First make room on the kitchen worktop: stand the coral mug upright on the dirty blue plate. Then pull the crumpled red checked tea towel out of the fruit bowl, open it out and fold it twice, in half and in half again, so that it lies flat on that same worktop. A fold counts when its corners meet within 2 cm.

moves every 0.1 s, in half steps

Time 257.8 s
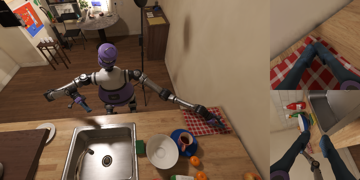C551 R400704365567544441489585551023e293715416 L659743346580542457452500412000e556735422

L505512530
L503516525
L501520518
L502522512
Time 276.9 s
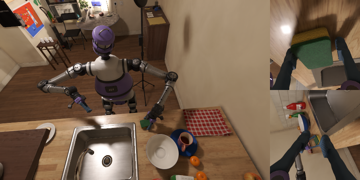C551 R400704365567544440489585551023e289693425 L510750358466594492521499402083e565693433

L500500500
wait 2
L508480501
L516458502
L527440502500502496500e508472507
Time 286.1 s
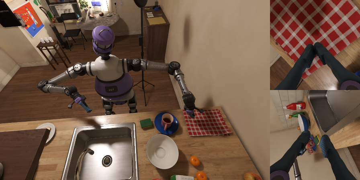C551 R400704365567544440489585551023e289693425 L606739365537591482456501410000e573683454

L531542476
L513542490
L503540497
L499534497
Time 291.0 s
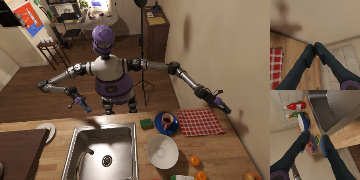C551 R400704365567544440489585551023e289693425 L649693350577529444511407466000e573683454

L550468483461488500500e493500465
L545468486466490499500
L539476490471492501500
L522486494483496500500
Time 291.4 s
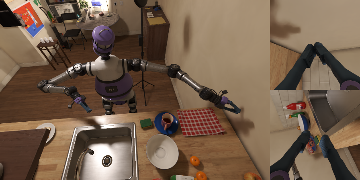C551 R400704365567544440489585551023e289694425 L658687347581517444513401490000e571684446

L507496499
hold
hold
hold
R500498500 L500502500
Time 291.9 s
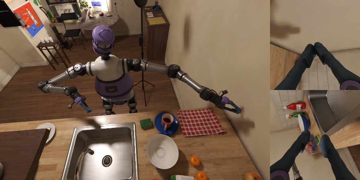C551 R400704365567544441489585551023e289694425 L659687347581515444512401491000e571684446

L500508500
Re501508498 L500512500e500514500
Re501514496 L500518500e500522500
Re500516494 L498524499e500524500
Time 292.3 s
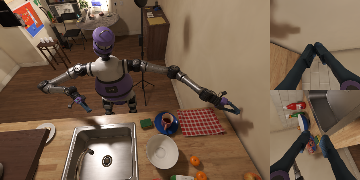C551 R400704365567544440489585551023e289695425 L659690347581516444512401491000e571687446

Re501518492 L498526499e500526500
Re501520492 L500528500e500530500
Re504522491 L502532501e500534500
Re504524491 L502536501e500538500
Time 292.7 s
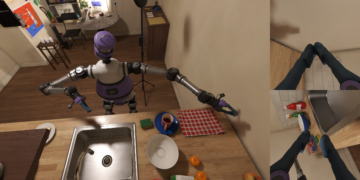C551 R400704365567544441489585551023e289699423 L659697347581516444512401491000e571693446

Re504524491 L500540500e500538500
Re504522491 L498542499e500536500
Re504520491 L498540499e500532500
Re504520491 L500534500e500530500
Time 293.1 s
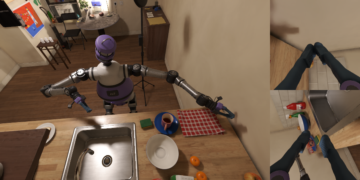C551 R400704365567544440489585551023e290704421 L658706347581515444512401491000e571701446

Re504520491 L502532501e500530500
Re504520489 L502530501e500530500
Re505526487 L500536500e500536500
Re508528486 L500538500e500540500
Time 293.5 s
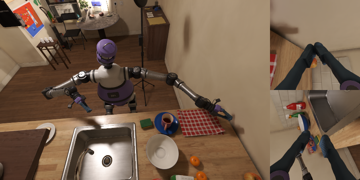C551 R400704365567544441489585551023e291709418 L659714347581516444512401491000e571708446

Re507524488 L500538500e500538500
Re506520490 L500534500e500534500
Re506518491 L498528499e503528499
Re507522488 L498528499e500534500
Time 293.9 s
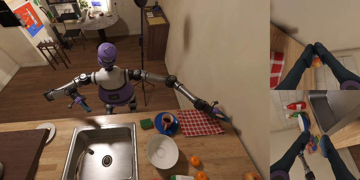C551 R400704365567544440489585551023e293714416 L658721347581515444512401491000e571716446

Re508524486 L502528501e500536500
Re507522488 L500526500e501532498
Re506516491 L500520500e500524500
R500500500 L500514500e501514498
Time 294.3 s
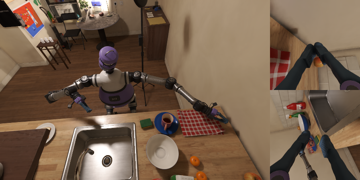C551 R400704365567544440489585551023e294718413 L658726347581516444512401491000e571723446

L500510500e500508500
R500502500 L500506500e500504500
Le500502500
hold
hold
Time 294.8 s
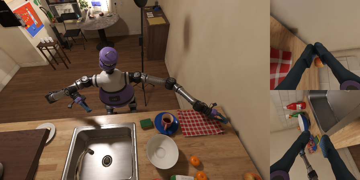C551 R400704365567544441489585551023e295719413 L659727347581515444512401491000e571724446

L500502500499500502540
L501508498499500502540
L503514497500500500540
L505518498500500500540
